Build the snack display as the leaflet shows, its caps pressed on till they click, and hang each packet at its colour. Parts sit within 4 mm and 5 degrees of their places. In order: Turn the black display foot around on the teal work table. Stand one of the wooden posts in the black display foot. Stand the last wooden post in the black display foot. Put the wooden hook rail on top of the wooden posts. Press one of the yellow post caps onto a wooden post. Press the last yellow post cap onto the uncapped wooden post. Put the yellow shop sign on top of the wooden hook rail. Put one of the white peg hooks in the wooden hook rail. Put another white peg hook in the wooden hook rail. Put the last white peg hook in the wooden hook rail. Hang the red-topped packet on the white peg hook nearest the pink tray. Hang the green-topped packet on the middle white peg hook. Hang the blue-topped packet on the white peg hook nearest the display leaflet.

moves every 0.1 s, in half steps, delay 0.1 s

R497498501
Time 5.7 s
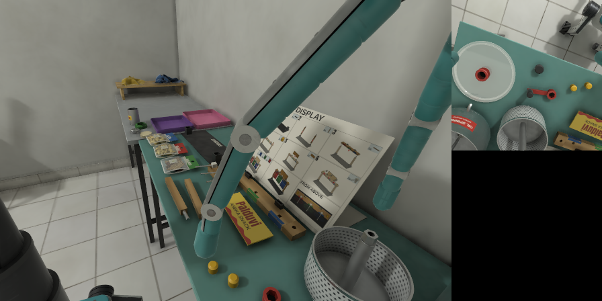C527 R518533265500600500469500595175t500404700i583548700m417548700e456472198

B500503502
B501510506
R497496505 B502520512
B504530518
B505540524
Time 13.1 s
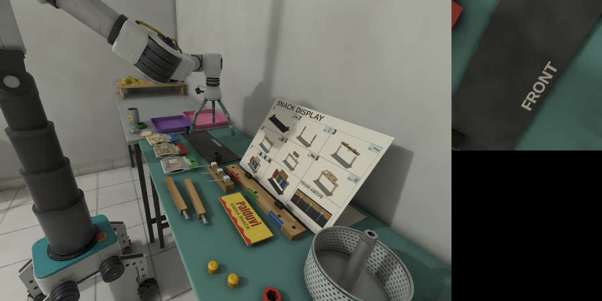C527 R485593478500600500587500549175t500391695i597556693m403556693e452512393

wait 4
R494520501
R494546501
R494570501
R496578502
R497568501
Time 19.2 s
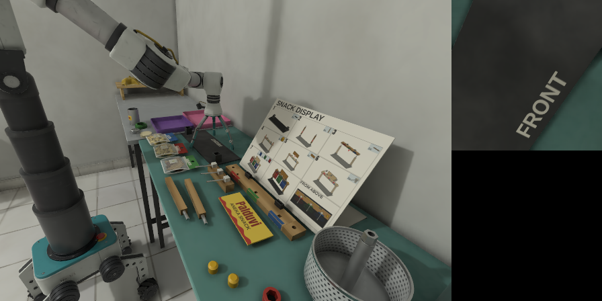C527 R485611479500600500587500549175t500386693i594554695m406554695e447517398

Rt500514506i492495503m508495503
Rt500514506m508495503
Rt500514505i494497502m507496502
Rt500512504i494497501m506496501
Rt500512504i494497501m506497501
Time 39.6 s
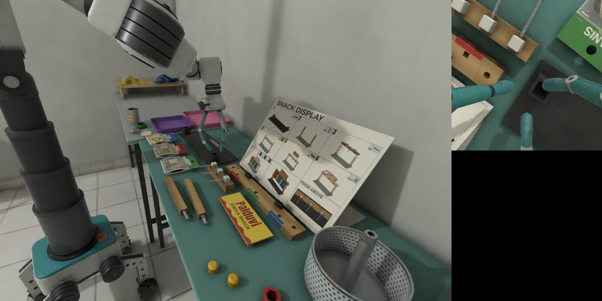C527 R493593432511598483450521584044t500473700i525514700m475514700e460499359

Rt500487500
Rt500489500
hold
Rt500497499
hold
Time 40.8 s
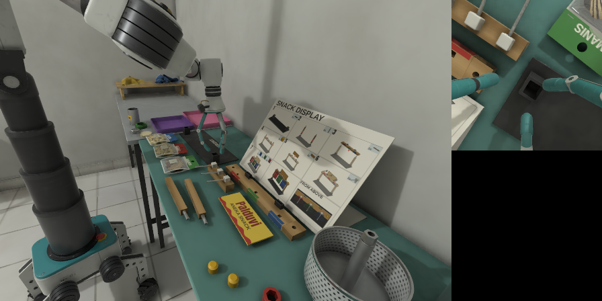C527 R490596434506599490450512586056t500455699i525514700m475514700e460500357

R491544506517502511500
R495546504510502507500
R493542503
R496526502
R496512499
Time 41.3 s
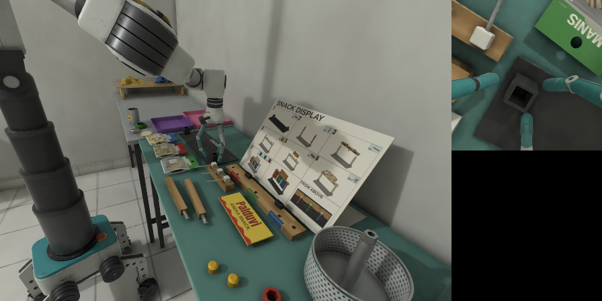C527 R489605435500600499451501587056t500455699i525514700m475514700e458502354

R498502499501500498500
hold
hold
hold
hold
Rt500513500i490494500m510494500
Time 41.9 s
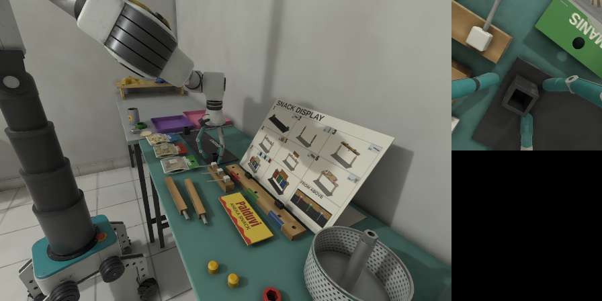C527 R489606435500600500451500587056t500455699i525514700m475514700e457503354

Rt500511501i489494500
Rt500510502i489494500m511494500
Rt500510501i488493499m511494499
Rt500512500i488492497m512493498
Rt500514499i492493498m511492498
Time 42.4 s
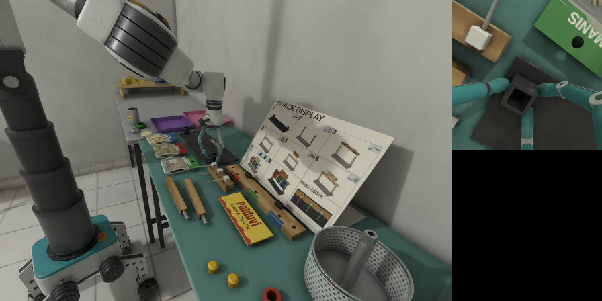C527 R489606436500600500451500587032t500469701i514510701m485510700e457503354

Rt500515498i498494499m503493499
Ri501494500m499493500
Rt500512498i502493500m497492500
Ri503492500m496492500
hold
hold
Rt500508497i493492498m502495498
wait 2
Rt500505498i494492498m501495499
Ri494492498
Rt500504498m500496499
Rt500503499i494492498
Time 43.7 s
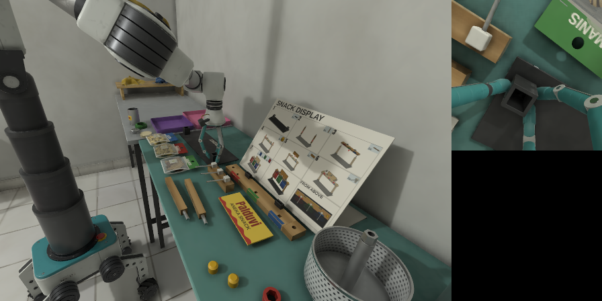C527 R488606436500600500451500587025t500471700i508510701m489510700e457503354

Rt500503499i494492498
Rt500508498i492490496m507493497
Rt500520494i478482488m521484490
Rt500532489i465475479m534477482
Rt500536487i465472477m533475480
R498494499i468472478m530475481
R498490499498500499500t500533488i468471478
R497488501m529474481
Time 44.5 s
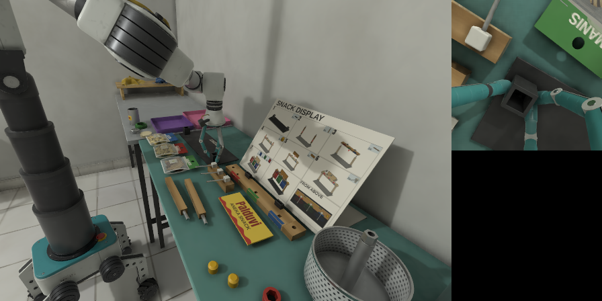C527 R489606435500600500451500587019t500473699i503509699m495509698e457503354

R497484501497500498500
R497482501i469470478m528473481
R499480502
R499478502498500496500
R499476502t500534488i470469479m528473482
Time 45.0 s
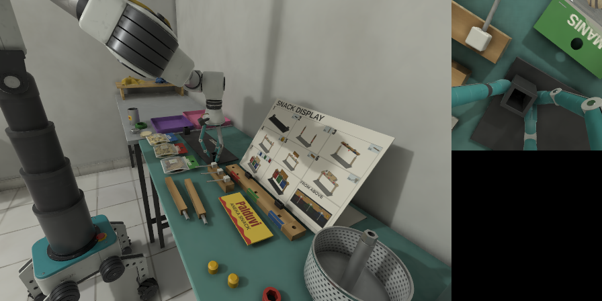C527 R488606435500600498450502587019t500472699i502509699m495509698e457503355

R499478502
R499482502497502498500
Ri471469479m527472482
R500486500
hold
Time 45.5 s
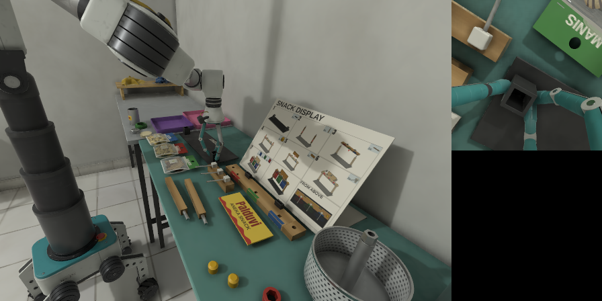C527 R488604436501600497451503587018t500472699i502508699m495508698e457503355

Ri472468479m526472483
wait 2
R501462503496498495500i473468479m525472483
R504446505491498492500
R509428508485496490500
R512424508482496488500
R512428508482496488500i474467479m524472483
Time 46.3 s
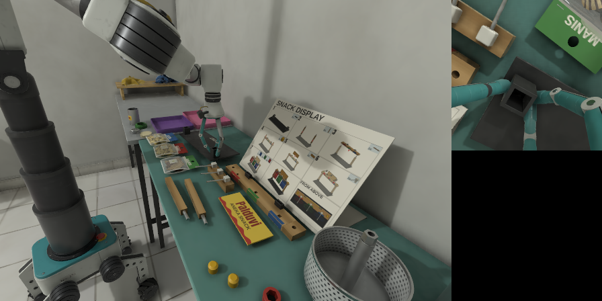C527 R489600436504600494450507586018t500472699i503508699m495508698e459502357

R511438505485496490500
R509456501490496493500i475467480m523471484
R506470499
hold
hold
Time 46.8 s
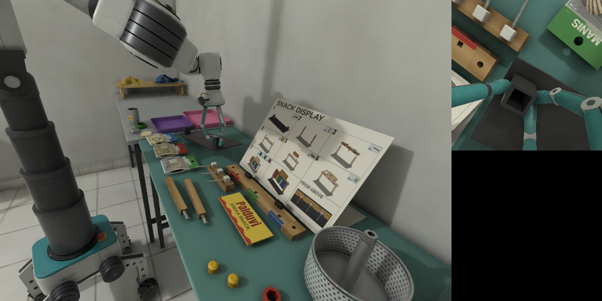C527 R491590437510598484448519583018t500472699i503508699m495508698e460499361

R506466499494498494500t500535487i476467480m522471484
R514448497488494489500
R526428491483492486500
R534422482478490485500i477466480m521470484
R543422469480490484500e515466506
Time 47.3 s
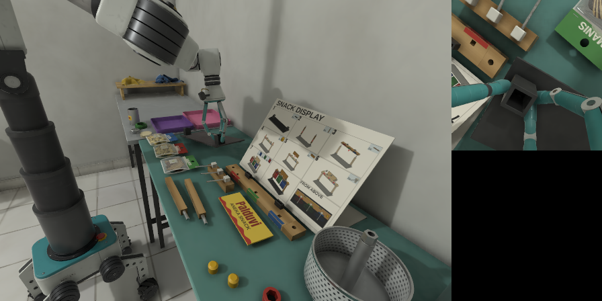C527 R493586436513597481446523581018t500472699i503508699m495508698e461498363

R546428456481490485500e514464493
R548436443485492487500i478465481m520470485e511466476
R548448433488492489500e507470464
R545458429491494492500e503472453
R542466424e500474450
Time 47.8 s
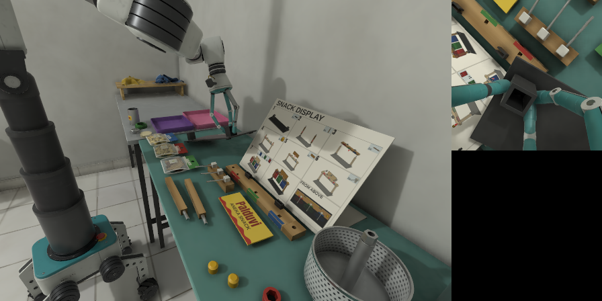C527 R504573426524592469443539572018t500471699i503508699m495508698e464492360

R537474421496500495500e497474445
R532480418i479465481m519470485e495474443
R524488415498506499500e489476437
R515494414502510501500e488476436
R499502415503514502500i480465482m518470485e485478437
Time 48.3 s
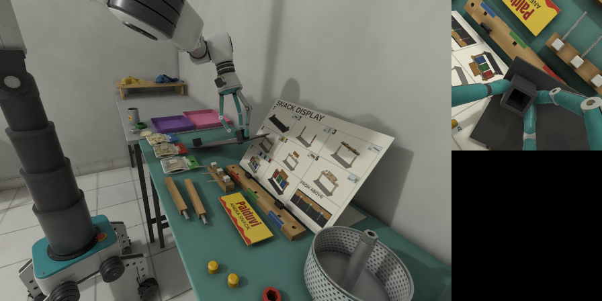C527 R512571409526591467443542571018t500471699i502508699m495508698e463486347

R485506422506518502500e482478437
R471508439506518502500e483484450
R466504458506518502500e487488462
R474500478e493490478
R484494492502506501500
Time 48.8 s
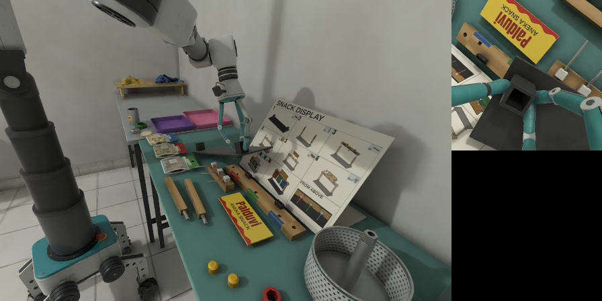C527 R510574394520593469451537579018t500471699i502507699m494507698e459482335

hold
Rm518470485
Ri481467483
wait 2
R479490495498508499500
R460490492498518499500
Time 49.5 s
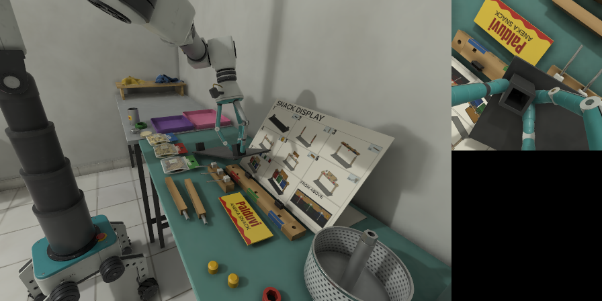C527 R508575392518593469453536581017t500470699i502506699m494506698e459482334

R428492495498528499500
R406490504499534497500
R391490515499538497500
R386488526498540499500
R383486537497542501500t500539487m516472486
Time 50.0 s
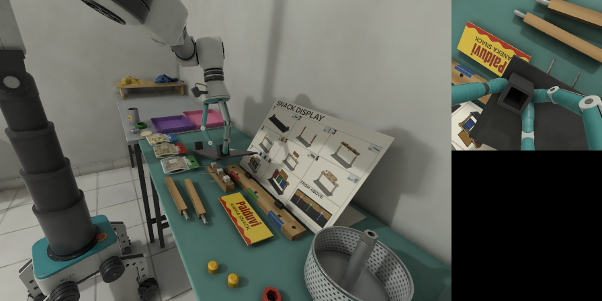C527 R494575391513593466470537588017t500468699i503504699m495504698e458482332

R384484542497542501500t500538488i466478477m532480480
R387484546497542501500
R388484547497542501500
R389484550497542501500
R389484550497542501500e506526538
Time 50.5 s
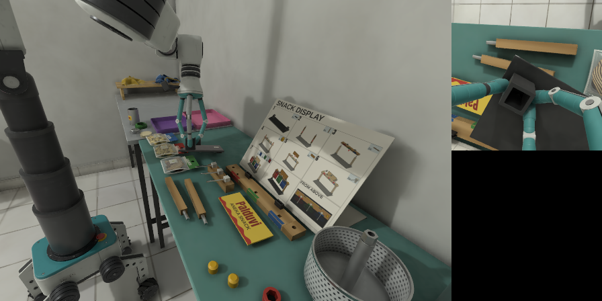C527 R469574399502593462498538593017t500470699i502506699m495506698e458488337

R390484551497542501500e505524539
R390486551497542501500i466475477e511510544
R389486553497540501500e511510544
R392488553497542501500e510512543
R392488553499542502500e510508543
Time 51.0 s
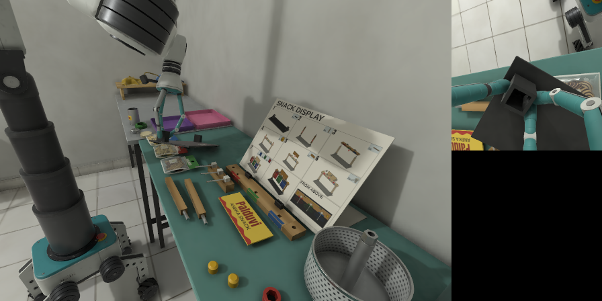C527 R446573409490592462526539588018t500472699i502508699m495508698e460493347

R394490554499542502500e508508542
R397492556500542500500e502516543
R398496559500542500500e496528541
R400498563502542501500e492534540
R400498565502542501500e488538543
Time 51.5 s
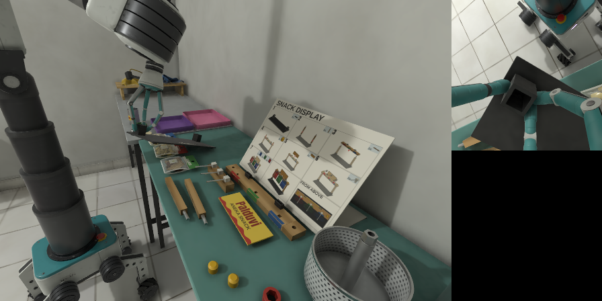C527 R423573421479592467552539576018t500472699i502508699m495508698e461498357

R405496569503542499500e486538546
R409496574501542498500e484540552
R418494582500542500500e482538558
R427494590500542500500e480538561
R438494598503542499500e479532563
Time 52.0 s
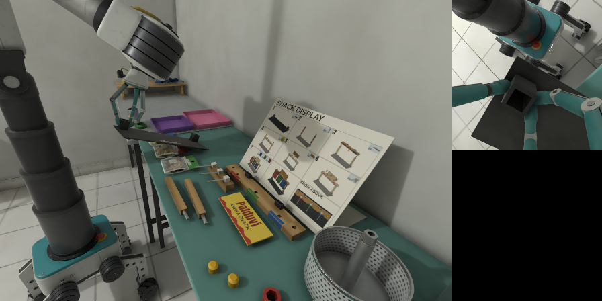C527 R403574437471593476573538556018t500472699i502509699m495509698e457507370

R449496603503542499500e480528566
R465494609503542499500e480522566
R477492612500542500500e480518566
R489490616500542500500e481514564
R498490614502542501500e481510560
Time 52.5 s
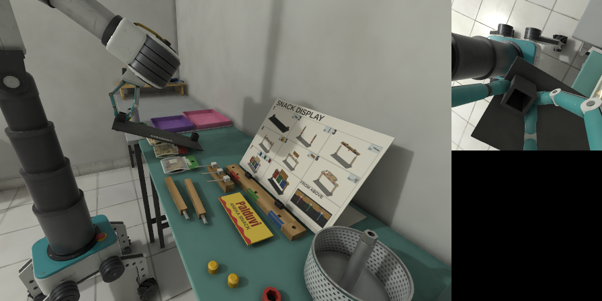C527 R393575460466593486587537531018t500472699i502509699m495509698e452514385

R506490605502538501500e484506552
R512490593502534501500e486502546
R512490576501528498500e490498537
R511490556501522498500e495498525
R506490533e498498513
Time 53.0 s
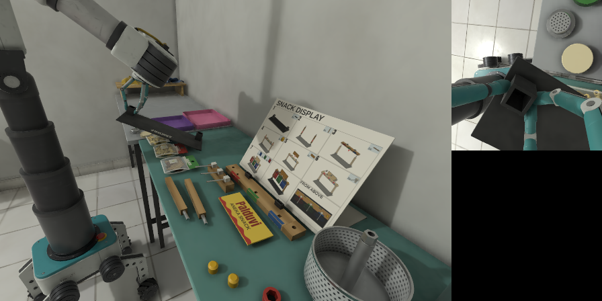C527 R394574483463593496593537507018t500472699i502509699m495509698e448516398

R503490514502506501500e501498503
Re502496497
hold
hold
hold
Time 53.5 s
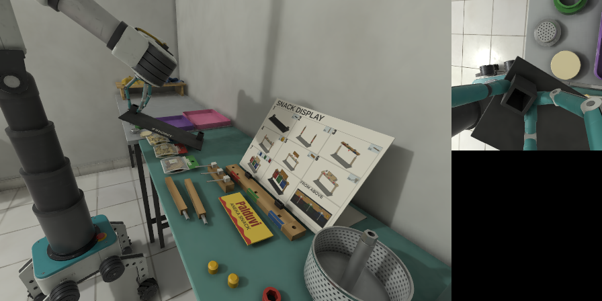C527 R395574487463593499593537501018t500472699i502509699m495509698e447516400

hold
hold
R498492499
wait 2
R507496512500506500500
R514500529499514497500
R527506550500524493500
R536510565501532491500
R543514575500536490500
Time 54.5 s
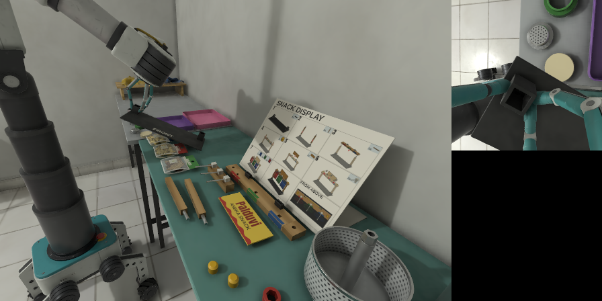C527 R397576491464593501593536495018t500472699i502508699m495508698e446516402

R548516579500536490500
R550516580498536492500
R555516579498536492500e484490552
R558512578498534492500e483486554
R561510575498534492500e484482556
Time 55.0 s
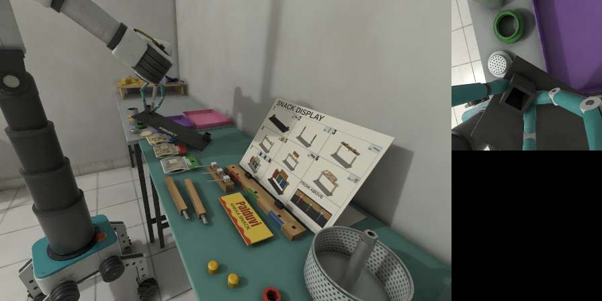C527 R406581509471595509591530471018t500471699i502507699m495507698e442516411

R563506574498534492500e479480556
R564504573499534494500e478478558
R568500570499534494500e478476558
R571500567501534496500e479474556
R574498558501534496500e483472554
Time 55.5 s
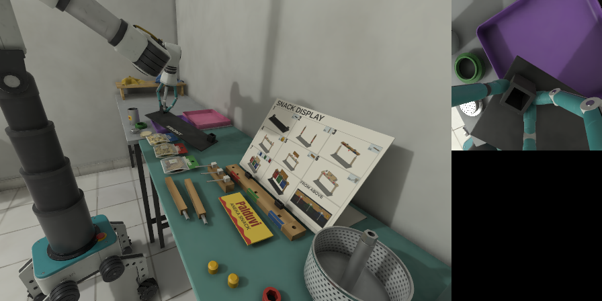C527 R420584525477597513582526449018t500471699i502508699m495508698e437512423

R580496549501534496500e486468549
R587496535499534497500e489468541
R593496520499532497500e496470531
R596498497498530496500e504478515
R598500480498528496500e514484500
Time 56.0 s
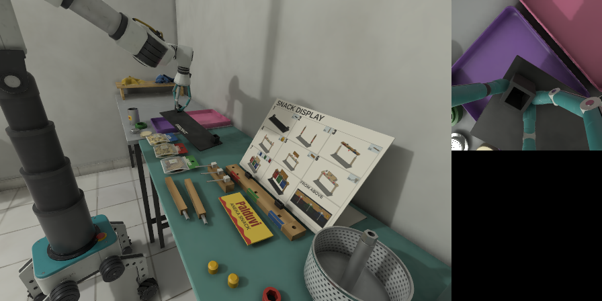C527 R437586537482597517567524430017t500470699i502507699m495507698e433506433

R598504462496526495500e519490489
R597508450496524495500e522494481
R592512439494522494500e525498478
R586518433492520494500e521500476
R572526426490514493500e520504475
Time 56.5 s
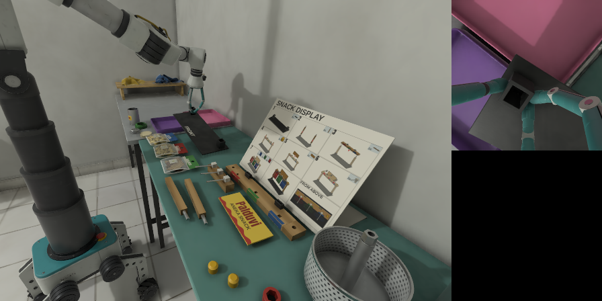C527 R457588532488598517553521418017t500469699i502505699m495505698e437504431

R560532422488510492500e517510475
R540532426488506492500e513512477
R525528437488504492500e508510481
R513516456e506506492
R506504473495500497500e503502499
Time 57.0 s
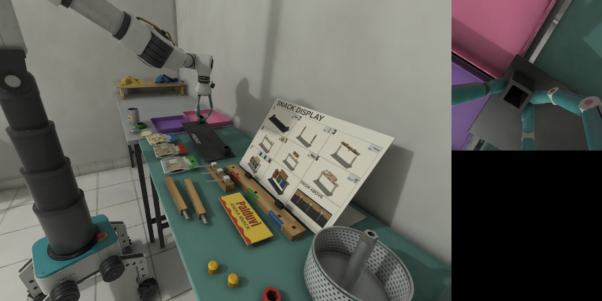C527 R469595519494599511547513413017t500469699i502505699m495505698e440507425

Re503498502
hold
hold
R500490493
R500494490498502499500
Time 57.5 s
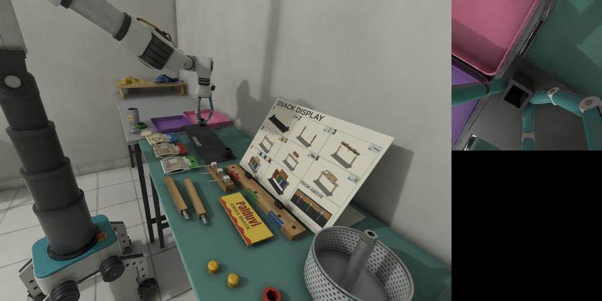C527 R469597516495599509547510413017t500469699i502506699m495505698e440507424

R498500482495506497500
R498508474493506496500
R499516470492504494500
R500520468491502496500
R500520471491500496500
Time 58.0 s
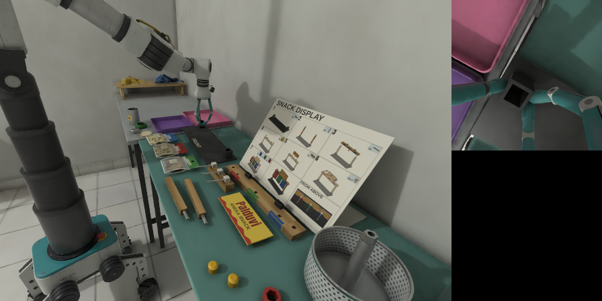C527 R469600514497600506545506411016t500468699i502505699m496505697e440508424

R501516477491500496500
R501510484
R501506488495500497500
R501504491
R500500493
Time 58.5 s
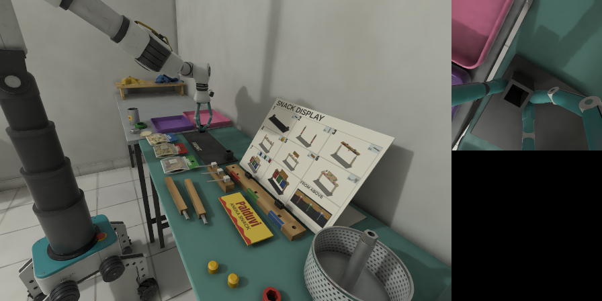C527 R469604511499600501545501411017t500469699i502505699m496505697e437509426

hold
R500500493498500499500
hold
hold
R497490498500500500500
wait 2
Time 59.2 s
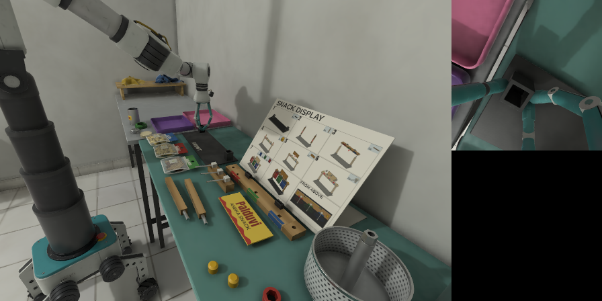C527 R469604511499600501545501411017t500469699i502506699m496506697e437509427

R497492498
R496490499500500500500
hold
hold
hold
Rt500535489i468477479m530480482
